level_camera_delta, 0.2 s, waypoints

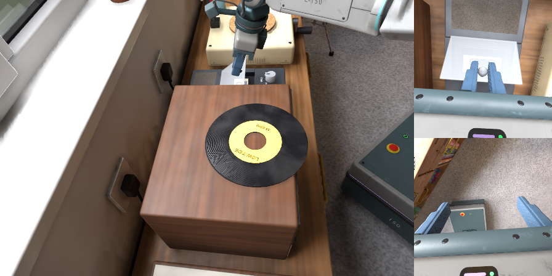R 541 234 1255, 0 100 0, 79 0 61, 110. L 12 468 565, -27 96 3, 13 0 99, 16. Camera 598, -11 80 59, 99 14 0

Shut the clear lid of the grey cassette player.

R500500500500500500500 L506505499500500502498
